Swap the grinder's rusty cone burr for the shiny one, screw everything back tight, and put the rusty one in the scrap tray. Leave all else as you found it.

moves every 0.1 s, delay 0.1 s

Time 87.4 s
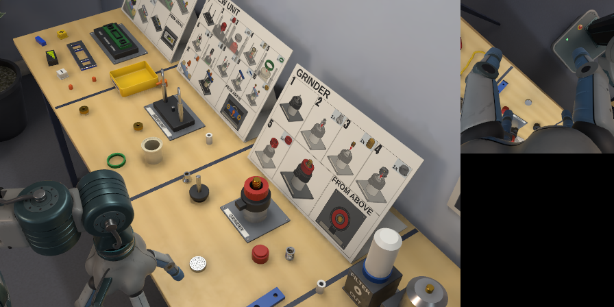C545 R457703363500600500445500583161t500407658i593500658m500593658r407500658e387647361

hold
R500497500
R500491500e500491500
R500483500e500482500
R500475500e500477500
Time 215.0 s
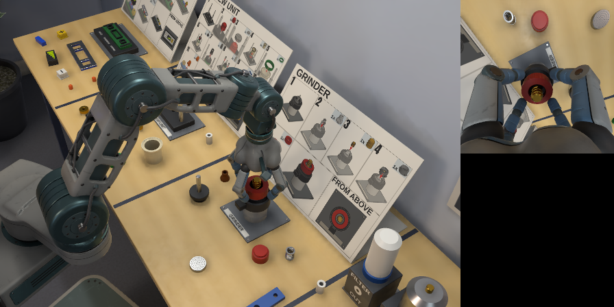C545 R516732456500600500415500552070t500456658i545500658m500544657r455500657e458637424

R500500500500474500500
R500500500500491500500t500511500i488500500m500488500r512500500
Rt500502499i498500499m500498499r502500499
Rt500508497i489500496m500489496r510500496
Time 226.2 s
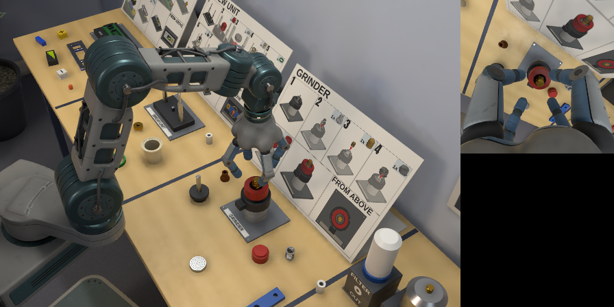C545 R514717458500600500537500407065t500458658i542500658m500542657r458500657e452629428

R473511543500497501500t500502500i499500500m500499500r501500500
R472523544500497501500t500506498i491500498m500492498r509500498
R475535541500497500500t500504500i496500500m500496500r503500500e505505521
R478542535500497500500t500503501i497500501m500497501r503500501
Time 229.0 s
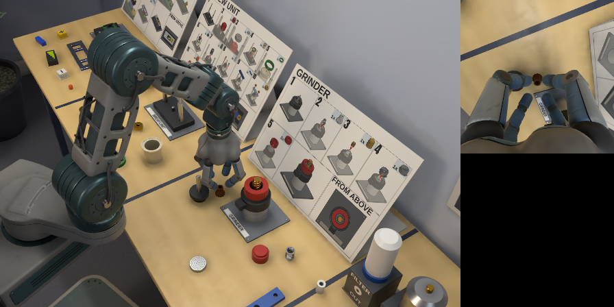C545 R493745473500600500585500448035t500473657i527500658m500527657r473500657e453632438

R500516499t500503500i496500500m500496500r503500500
R500518500t500502499i496500499m500497499r503500499
R500516500t500503501i498500501m500498501r502500501e507508504
R500510500t500510501i489500501m500490501r510500501
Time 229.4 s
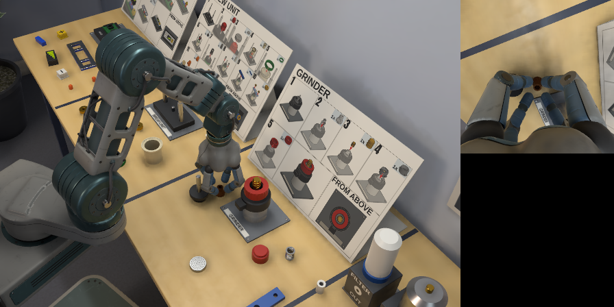C545 R493752473499600500585500448029t500476657i523500657m500524657r476500656e456634440

Rt500510501m500490501
Rt500506500i495500500m500495500r505500500
Rt500503498i495500497m500495497r504500497
Rt500506496i491500494m500491494r509500495
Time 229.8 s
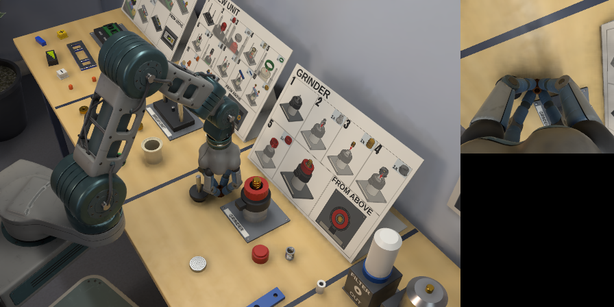C545 R493753473500600500585500448014t500484658i516500658m500517658r483500658e457635440

hold
Rr508500496
R500495501
R501485503i491500496m500491496r509500496
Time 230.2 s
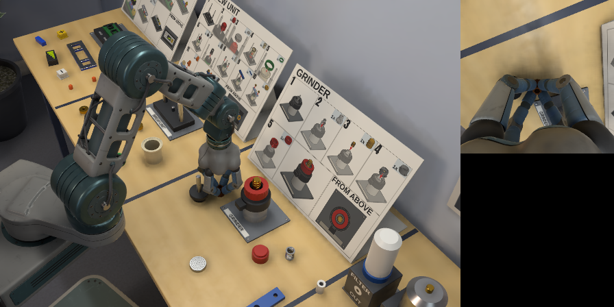C545 R493753473500600500585500448012t500485657i515500657m500516657r484500657e457635440

R505478512i491500495
R510476526500499500500r509500495
R512478541t500506497i490500495m500490495r510500495
R513481552499498500500
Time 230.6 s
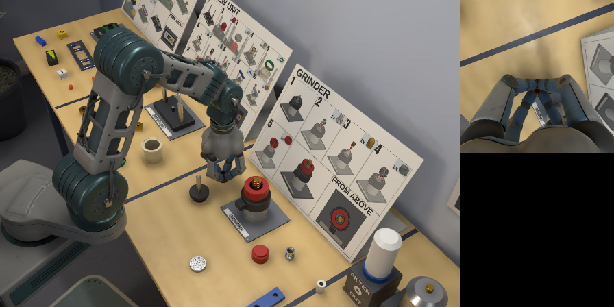C545 R496744481500600500586500448012t500485657i515500657m500516657r484500656e455633441

R511483558499497500500t500507496i489500494m500489494r511500494
R509485560500496500500
R505487561501496500500
R502488563501496499500
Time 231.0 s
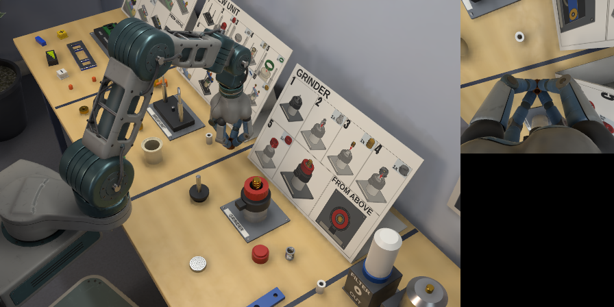C545 R500737505499600499588500452012t500485656i515500656m500516656r484500656e458637455

R497489564500496499500
R492490563500496500500e500518542
R487491561500496500500e498520540
R482492559500496499500
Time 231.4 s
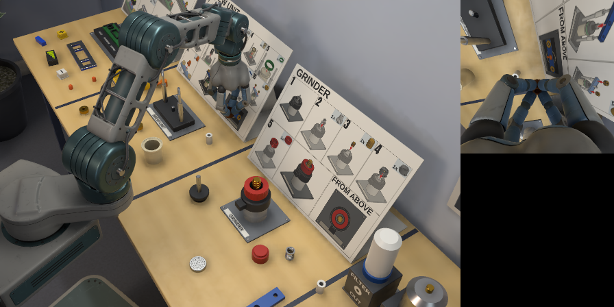C545 R498733531499600499590501457012t500485656i515500656m500516656r484500656e459644474

R476493558501496499500
R471494556501496500500
R467495553501496500500
R462496551500496500500
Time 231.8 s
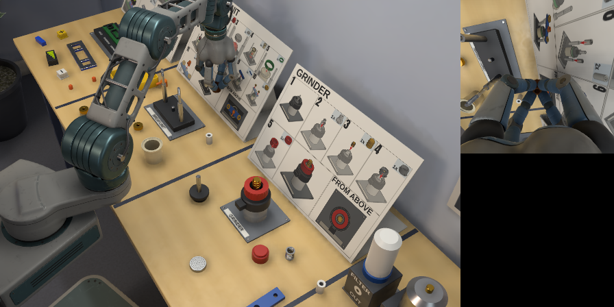C545 R487730555499600499593501463012t500485656i515500656m500516656r484500656e456651491

R456498547500496499500
R453499542500496499500
R451500538501496500500
R449502535501496500500e474511524
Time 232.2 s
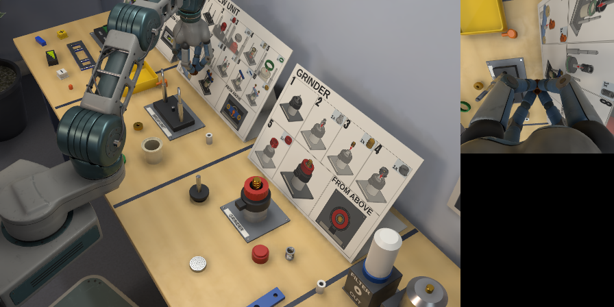C545 R469729575500600499595500468012t500485656i515500656m500516656r484500656e446656506

R446504531500496500500e472511522
R443504527500496500500e470508519
R442506523501496500500e471505515
R442510518501497500500
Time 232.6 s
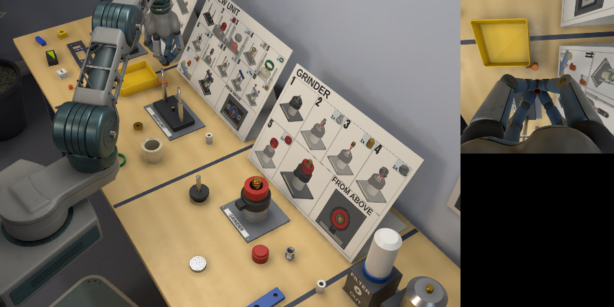C545 R445731587500600499596500474012t500485656i515500657m500516656r485500656e434660516

R447513513500498500500
R456515510500498500500
R470517506
R484518502
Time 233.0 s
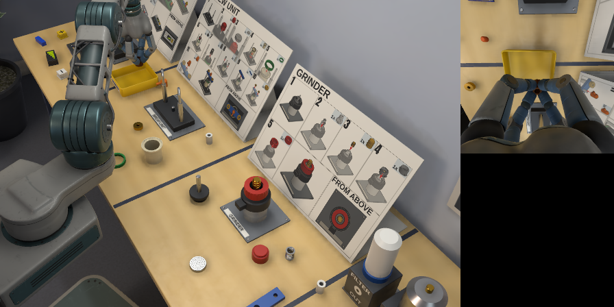C545 R424736593500600499597500477012t500485656i515500657m500516656r485500656e422662521

R493514501
hold
R499501500
hold
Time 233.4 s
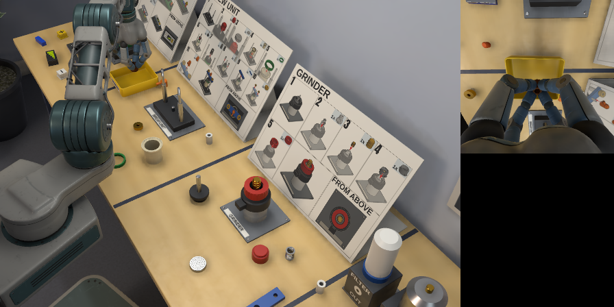C545 R421741593500600500597500477012t500485656i515500657m500516656r485500656e420664522

hold
R498508497
R496517495
R497522496
R498522498
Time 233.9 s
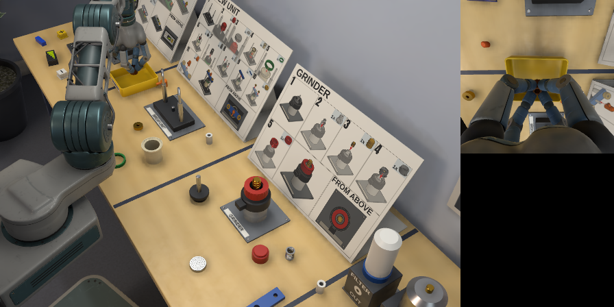C545 R421745592500600500597500477012t500485656i515500657m500516656r485500656e420664522

R499518499
R500512499
R500506500
hold
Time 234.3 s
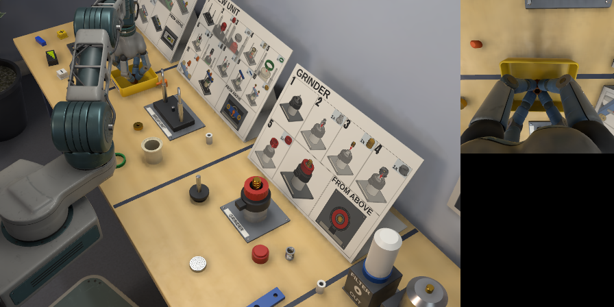C545 R420752591500600500597500477012t500485656i515500657m500516656r485500656e420667522

hold
hold
R500499500t500503498i494500497m500494497r506500497
R500498500t500499500i499500500m500499500r499500500
R500498500t500498500i502500500m500502500r498500500
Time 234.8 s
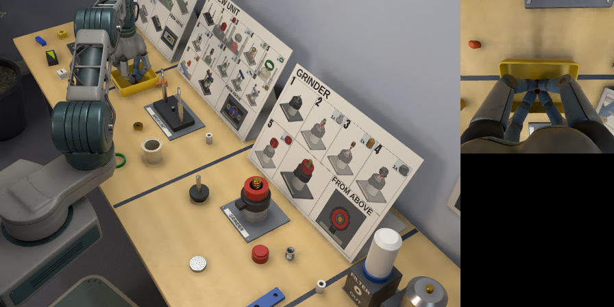C545 R420753592500600500597500477012t500485656i515500657m500516656r484500656e420667522

R500496500t500496500i504500500m500504500r496500500
R500489500t500496500i504500500m500504500r496500500e501498497
R500480500t500501500i500500499m500500499r500500499e501495496
R500472499t500494500i506500500m500506500r495500500e500490495
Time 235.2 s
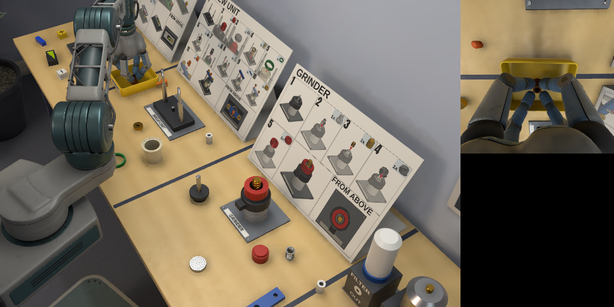C545 R420750592500600500597500477020t500481656i519500657m500519657r481500656e420666522

R500465498t500492501i508500501m500507501r493500501e500486493
R499457494t500487501i513500501m500512501r488500501
R498451488t500494501i507500501m500507501r493500501
R496456481t500490500i511500500m500511500r489500500
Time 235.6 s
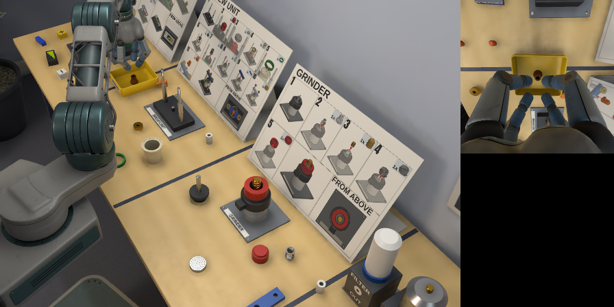C545 R420736591500600500597500477035t500472657i527500657m500526657r474500657e420660519

R495465476t500495500i506500500m500506500r494500500
R497479477t500493500i508500500m500508500r492500500
R497489482t500496500
R498497490
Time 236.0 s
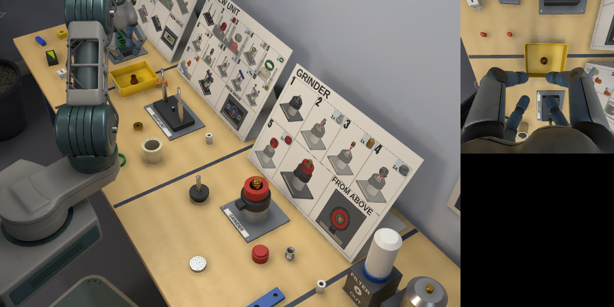C545 R418721582500600501597500477053t500464658i536500658m500536658r464500657e420650510

hold
hold
R500500500
hold
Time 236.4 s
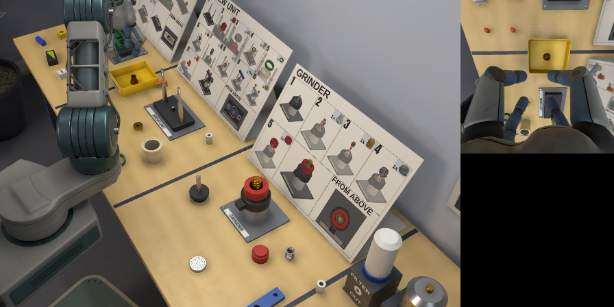C545 R418720579500600500597500477060t500461657i539500658m500539658r461500657e421648507

hold
hold
hold
hold
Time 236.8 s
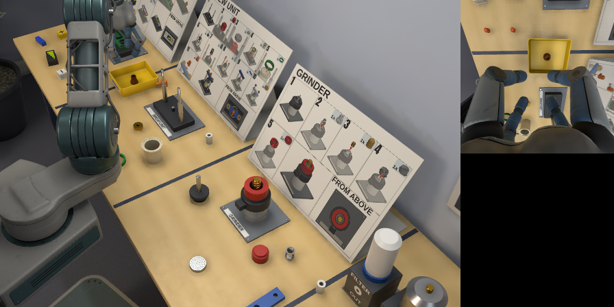C545 R418720579500600500597500477060t500461657i539500658m500539658r461500657e421648508

hold
hold
hold
hold
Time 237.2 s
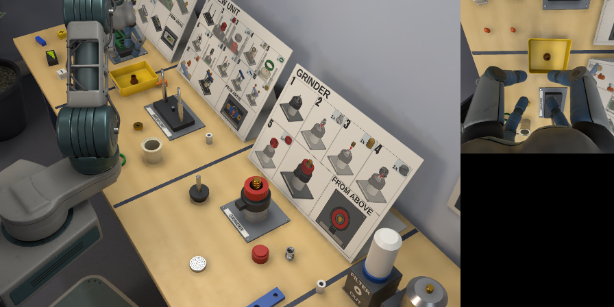C545 R418720579500600500597500477060t500461657i539500658m500539658r461500657e421648508

done
